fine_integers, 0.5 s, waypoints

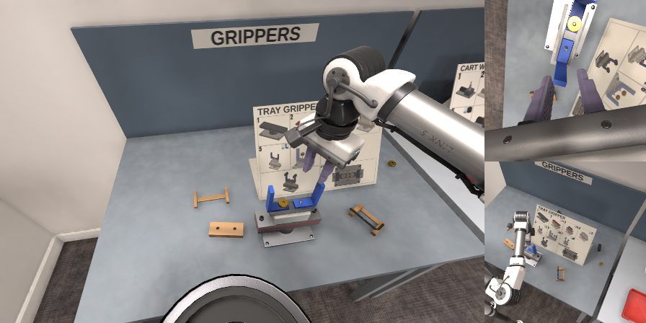R 549 -188 251, 0 0 -100, 82 57 0, 31. Base. Camera 249 -5 625, 68 -5 -74, -7 -100 0
54875,-18818,25081,14583,27823,-29,3129,0,0,0

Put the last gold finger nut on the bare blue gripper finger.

54899,-18847,25057,14586,27826,-23,3129,910,-7332,-11
